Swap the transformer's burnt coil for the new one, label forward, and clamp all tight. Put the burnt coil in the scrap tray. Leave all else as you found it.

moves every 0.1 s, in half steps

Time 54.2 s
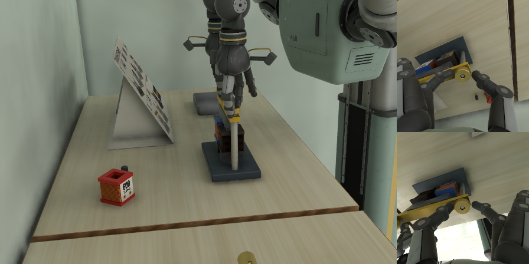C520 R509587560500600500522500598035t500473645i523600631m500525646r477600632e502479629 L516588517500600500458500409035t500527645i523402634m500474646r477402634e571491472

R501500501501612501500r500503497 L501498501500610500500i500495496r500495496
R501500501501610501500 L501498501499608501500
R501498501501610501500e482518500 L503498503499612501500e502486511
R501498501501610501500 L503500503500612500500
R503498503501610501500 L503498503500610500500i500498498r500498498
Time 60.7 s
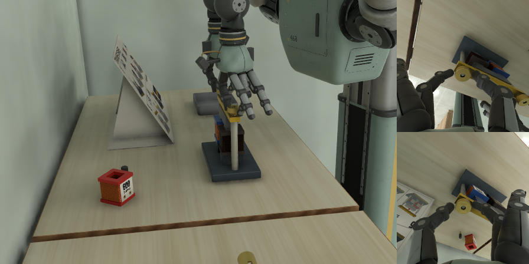C520 R509587560500600500561500420034t500474644i523595636m500525646r477602629e493489629 L516588517500600500458500591034t500527645i523398629m500475646r477398629e572485476

R503500503501606501500 L503498503499606501500e496506496
R503498503500568500500m500496500 L503496503500568500500m500504500
R501498501500524500500t500504501m500501500 L501498501500524500500t500496500m500504500
Lt500496500m500499500
R503500503500492500500t500504499i500503497m500492498r500499501 L501498501500492500500t500498500m500504499
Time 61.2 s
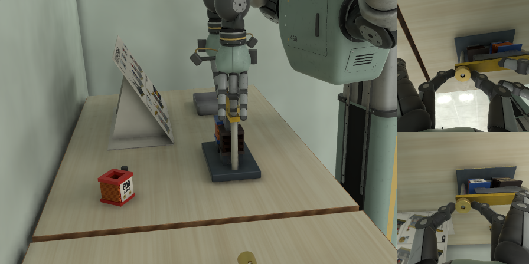C520 R509587560500600500514500401028t500477645i523599632m500523647r477602629e491491629 L516588517500600500507500600027t500523645i523398629m500478647r477398629e572486475

R503500503500456500500t500509496i500499500m500482494r500494505 L501498501500456500500t500493498i500504503m500513496r500504503
R501500501499416499500t500514494i500497503m500474490e510488499 L501500501500416500500t500487495i500506505m500523491r500506505
R501498501499394499500i500495504r500494505 L501498501500396500500t500485494i500506505m500524490r500506505
R503498503497390500500t500515495i500496503r500494505 L501498501500392500500t500484494i500506505r500506505
R503498503497390500500i500495503r500493505e514482498 L501498501500390500500i500507505r500506505e492512494
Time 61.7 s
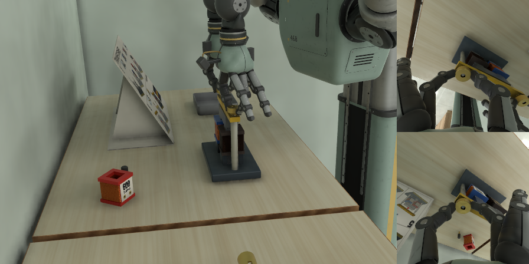C520 R509587560500600500570500429024t500479644i523594636m500521646r477596634e493489629 L516588517500600500448500585023t500522644i523403634m500481646r477403634e571489473

R503498503500392500500i500496503r500493505 L501498501501390499500i500507505r500507505
R503498503500390500500i500496503 L501498501501388499500i500507504r500507504
R501498501499390499500i500495503r500494503e516484499 L501498501500390500500i500507504r500507504e495510497
R503498503499390499500i500499501 L501498501499390499500i500507504r500507504
R501498504497392500500r500496502 L501498501499390499500i500507504r500507504e495506497
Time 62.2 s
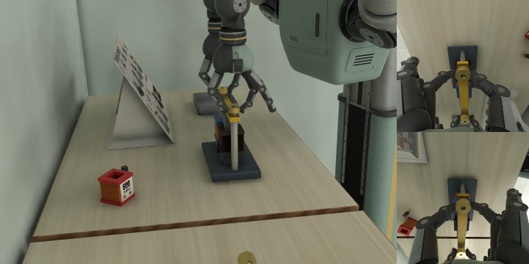C520 R509587560500600500594500533024t500479645i523587641m500520646r477586641e498483629 L516588517500600500401500489023t500521644i523414641m500481646r477414641e570492471

R501500504499392499500i500499500r500494503 L503498500501392499500i500507504r500507504e499500501
R503498503500388500500t500515494i500499500r500494503 L503498500500390500500
R503498503500388500500e520482495 L503498500500388500500
R501498504499392499500i500496502r500496502 L504498502501390499500e496508496
R501498504499392499500i500494503 L504498502501392499500
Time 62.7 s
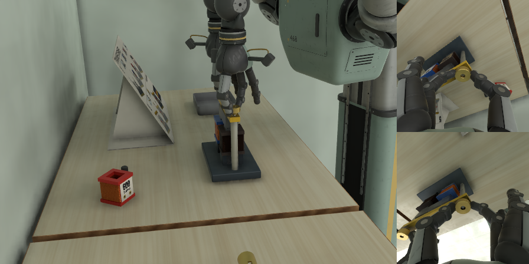C520 R509587560500600500531500595024t500479644i523587641m500520646r477580644e503479628 L515588517499600500449500414023t500521644i523421645m500481646r477421645e570493470

R501498504499390499500 L504498502499390499500
R501498504499390499500i500496502e523484496 L504498502499388499500e495512497
R501498504497388500500i500496502 L504498502501388499500
R501498504497392500500 L504498502501392499500e500500500
R501498504500392500500t500512496i500498501m500482493 L503498503500392500500t500488496i500501500m500519493
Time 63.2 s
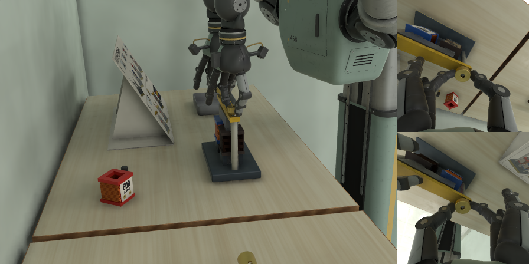C520 R509587560500600500427500569024t500478645i523579645m500520646r477577645e508474628 L516588517500600500556500417023t500521644i523421645m500480646r477421645e569496469

R501498504500390500500t500505499i500501500m500493498 L503498503500390500500t500496499m500508498e496502501
R501498504499396499500t500499500i500502499m500501500 L503498503501396499500t500501500i500499500m500501500e502488509
R501500504499430499500 L503498503501430499500i500499500m500500499
Rt500499500 Lt500501500m500500499
Rt500499500m500500499 Lt500501500
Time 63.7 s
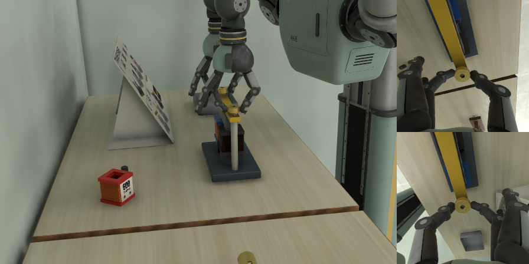C520 R509587560500600500400500504027t500477645i523580644m500522646r477577645e512472626 L516588517500600500597500474027t500522644i523421645m500478646r477421645e570494470

Rt500497500m500502500 Lt500503500m500499500
Rm500503500 Lt500504500m500498500
Lm500498500
R501498501500520500500i500510494r500511494 L503498503499520501500t500501500
R501498501500562500500t500499500i500514492r500514492e490506501 L501498504499564501500t500501500i500489494r500489494e500490508
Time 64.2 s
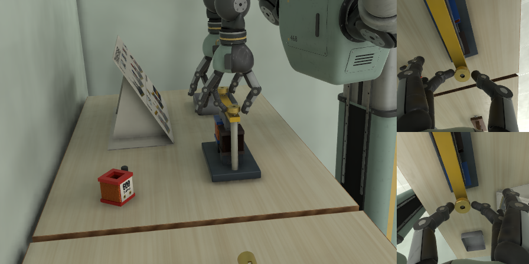C520 R509587560500600500401500510033t500474645i523582643m500524646r477579645e512472626 L516588517500600500595500469033t500526645i523421645m500476646r477421645e570494470

R501498501501596501500i500515490m500501501r500514492 L500498503499596501500i500483490r500486492
R503498503501610501500i500512491r500513491 L501498501500610500500i500483489m500499500r500486492
R503500503501612501500i500509493r500511492 L501498501500612500500t500501500i500487490r500488492e501488510
R501500501501612501500r500509493 L501498501499610501500i500492493r500491493
R501498501501612501500i500503497r500506495e480516502 L503498503499612501500r500494495
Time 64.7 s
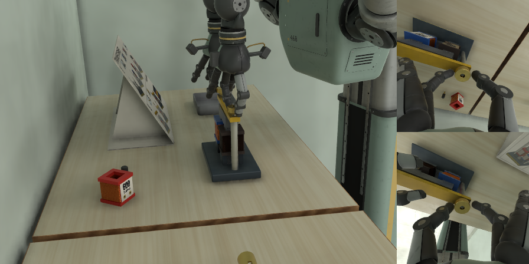C520 R509587560501600500444500583034t500473645i523601631m500525647r477598633e506476628 L516588517500600500537500407034t500526645i523404635m500475646r477404635e571491472

R501498501500608503500i500501499 L503498503500610500500
R501498501501608501500 L501498501499610501500r500496496e501486513
R503500503501612501500r500501499 L501500501499612501500i500497498
R503500503501612501500e482518500 L501498504499612501500r500496496
R501498501501612501500 L501498501500610500500i500496496r500496496
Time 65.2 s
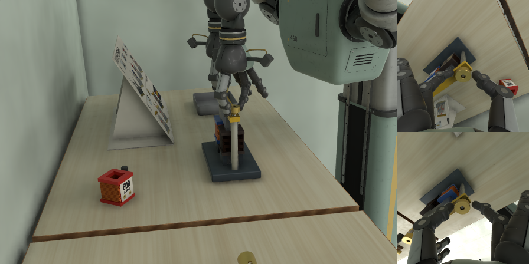C520 R509587560500600500542500591034t500473645i523603629m500525647r477602629e501481629 L516588517500600500439500420035t500527645i523400632m500475646r477402633e572488474

R501498501501610501500 L501498501500610500500r500496496e502486511
R501500501500610500500 L501500501499610501500i500498498
R501498501500610500500e484516501 L503498503499610501500
R500498503501612501500 L503498503500612500500e497500500
R501498501501612501500 L503498503500612500500
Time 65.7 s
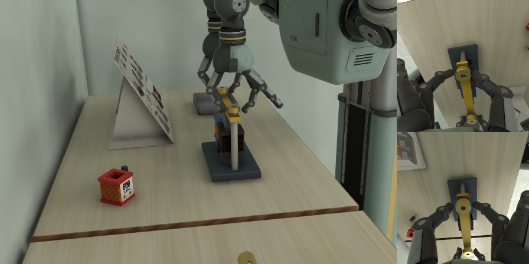C520 R509587560500600500600500501034t500473645i523603629m500525647r477602629e496485629 L516588517500600500402500521035t500527645i523397629m500475646r477402633e572485476

R503500500501610501500 L501500501501610501500r500496496
R501498501501608501500e486518499 L501500501500610503500
R501498501500610500500 L501498501499610501500e497506497
R503498503500612500500t500503500m500496500 L503496503499610501500t500498500m500502500r500495495
R503500503501610501500t500505500m500494500e487516498 L501498501500610500500t500496500m500504500
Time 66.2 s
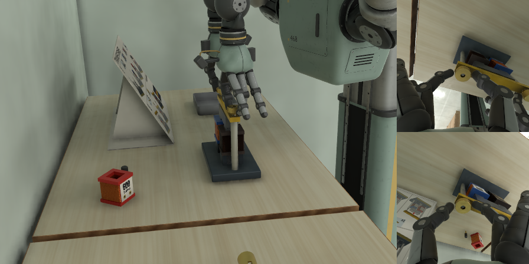C520 R509587560500600500551500414033t500474645i523603629m500525647r477602629e492490630 L516588517500600500468500595034t500527645i523397629m500475646r477403634e573486476

R501500501501586501500t500505500m500494500 L501500501500588500500
R501498501500544500500t500505500m500499500 L503498503500546500500t500496500m500504500
Rt500502499m500495498 L503498503500510500500t500496500m500500501
R503500503500498500500t500508497i500497503m500487495r500497503 L501498501t500499500m500499500
R503500503500476500500t500513495i500494505m500478491r500495505 L501498501500476500500t500496499i500502502m500508498r500496497
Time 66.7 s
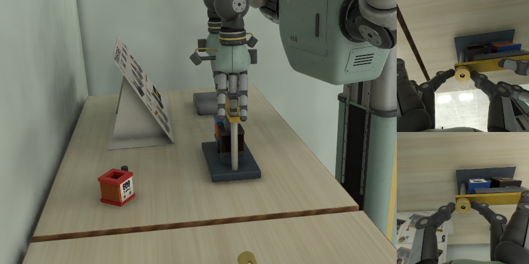C520 R509587560500600500515500401026t500478645i523602629m500521647r477602629e491492629 L516588517500600500508500600028t500523645i523397629m500477647r477402633e573485477

R501498501500434500500t500515494i500494505m500475489r500494505e507488499 L501498501500434500500t500490497i500505505m500518494r500499499
R503498503499402499500i500494505m500475490r500494505 L501498501500402500500t500486495i500506505m500522492r500503503
R503498503499390499500i500494505r500494505e514482501 L501498501500390500500t500485495i500506505r500507505
R501498504499390499500i500494505r500493505 L501498501500388500500t500485494i500506505m500521491r500506505
R503498503499390501500i500494504 L501498501499390499500i500506505m500520492r500507505
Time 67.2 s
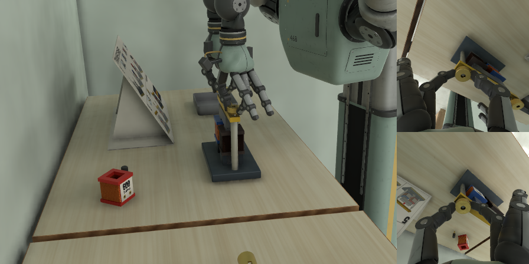C520 R509587560501600500583499444024t500479644i523593637m500520646r477594637e494488629 L516588517500600500431499573024t500522645i523404635m500481646r477406636e572488474

R503498503499390501500i500496503r500495504e514482498 L501498501499390499500i500507505r500507504e490510495
R501498504499390499500i500497502r500494503 L501498501500390500500r500505503
R501498504499390499500i500497502r500495503e517482498 L501498501500388500500r500505503
R501498504500392500500i500499501 L503498500501390499500i500503502r500507504
R501498504500390500500i500499501r500495502 L503496500500390500500i500504502r500506503e496508496
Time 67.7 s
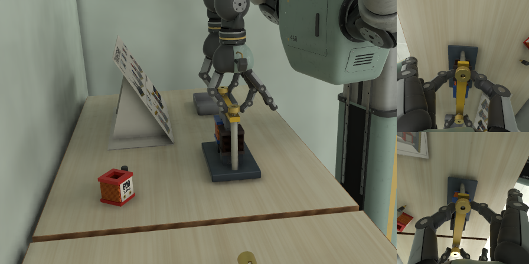C520 R509587560500600500595500533024t500479644i523588640m500520646r477585642e498483629 L516588517500600500401500488024t500522644i523411640m500480646r477413641e571492471

R501498504499392499500 L503498500499392499500
R501496504499392499500i500500499e518484500 L504498502499392499500r500503501
R501498504497390500500t500515495i500501499r500496502 L503498503501390499500i500503502r500504501
R501498504497390500500i500499500m500477491 L504498502501390499500i500504502e497510494
R500498503500392500500i500495503 L504496502500390500500
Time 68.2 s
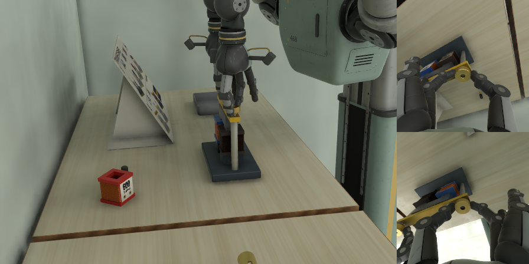C520 R509587560501600500511500599024t500478644i523588640m500519646r477579645e503479629 L515588517500600500468500405024t500521644i523417643m500480646r477422645e570494470

R500498503500392500500e522480491 L504496502500392500500
R500498503499388499500 L504498502501390499500
R501498504497388500500 L503498503501388499500i500502501e498492507
R501498504497390500500 L503498503500388497500e502484511
R501498504499392499500t500509497m500487495 L503496503499390499500t500492498i500501500m500512496
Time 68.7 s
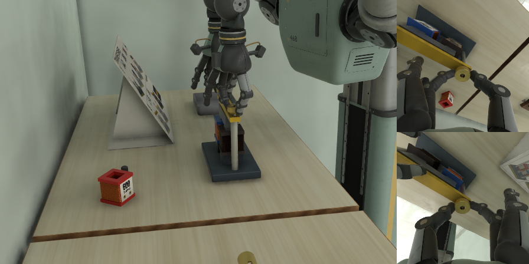C520 R509587560500600500427500569023t500478644i523583643m500519646r477578645e509474628 L515588517500600500556501417024t500521644i523420644m500480646r477423645e570494470

R501498501499390499500t500501500m500499500e523484490 L503496503500390500500t500499500i500499500m500501500
R501498501499410499500t500499500m500501500 L503498503500412500500t500501500m500499500
R503498503500452500500 L503498503500452500500
R501500504500486500500t500499500m500500499 Lt500501500
Rm500500499 Lt500502500m500500499
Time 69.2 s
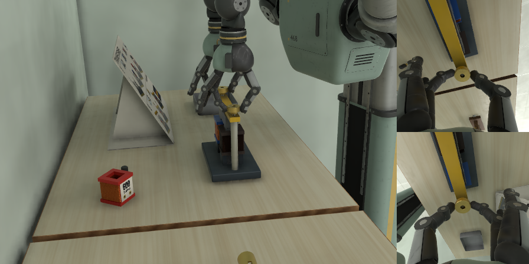C520 R509586560500600500400500504028t500476645i523583644m500521647r477578645e513471626 L516588517500600500597500475027t500522644i523419644m500477647r477423645e569496469

Rt500497500m500503500 Lt500504500i500498498m500498500r500497499
Rt500496499 Lm500497500
R501498501500522500500 L503498503500520500500t500502500i500496498m500498500r500496498
R501498501500564500500t500499500i500509495m500502500r500510495 L503498503500564500500t500501500i500488493r500488494e503490506
R501498501501596501500i500514491r500514492 L500498503500596500500t500501500i500487491r500486492
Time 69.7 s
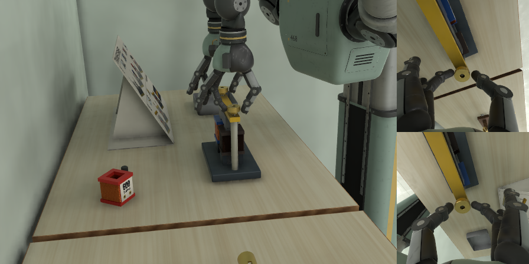C520 R509586560501600500401501516034t500472644i523583643m500524646r477578645e511472627 L516588517500600500593500463033t500526645i523416642m500475646r477419643e569495469

R503498503501608501500i500514490r500514492e479514503 L500498503499608501500i500489492r500487492
R503498503501612501500r500513491 L501498501499612501500i500490492r500488491
R501498501501612501500i500507494r500512491 L503498503499612501500i500492494r500491493e504488507
R501500501501610501500i500507494r500509493 L503498503500610500500m500499500r500493495
R501500501501610501500i500507494r500506495e480516502 L501498501500610500500i500497498e502488509
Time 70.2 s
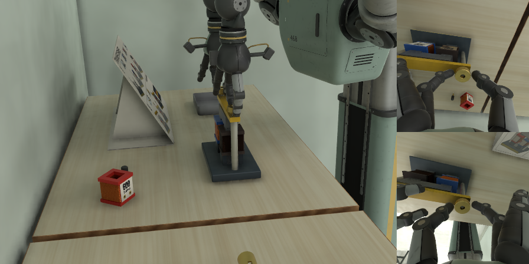C520 R509586560501600500470500596035t500473645i523597634m500525646r477600632e505477628 L516588517500600500508500400034t500527645i523398630m500475646r477399631e570492471

R501500501501612501500i500504496 L500498503500612500500
R501498501501610501500i500504496 L503500503499612501500e501488510
R503498503501612501500 L503500503499612501500
R503498503501610501500e484516501 L501498501500608500500i500499499e502488509
R501500501501610501500 L501498501500610500500
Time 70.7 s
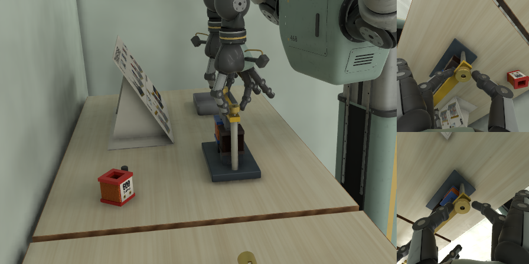C520 R509586560500600500559500580035t500473645i523599632m500525646r477602629e500481629 L516588517500600500425500434035t500527645i523399630m500474646r477398630e571489473

R501500501501610501500 L501498501500610503500e502488509
R501498501501610501500 L501498501499610501500
R501498501501612501500e484518501 L503498503500612500500e501488513
R501498501501610501500 L503500503500612500500
R501498501500610500500e486518499 L501498501500610503500i500498498
